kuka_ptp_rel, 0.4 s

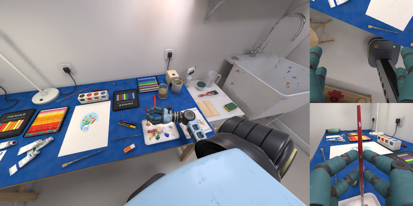R joints -24 4 23 113 101 -69 3, 414 -201 129, 64 77 -1, 77 -64 0, 3, tips 19 -11 131, 19 9 131, -19 10 131, -19 -10 131. L joints 119 57 -90 86 105 -115 123, 465 328 404, 0 0 -100, 0 -100 0, 112, tips 19 66 131, 19 -66 131, -19 -66 131, -19 66 131. Torso joints 656. Base. Head -34 49. Camera 117 -43 613, 54 -37 -75, -56 -83 0

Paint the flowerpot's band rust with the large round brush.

R: PTP_REL {A1 0.11, A2 0.82, A3 0.16, A4 3.27, A5 -0.28, A6 0.40, A7 3.29}
R: GRIP(0.0)
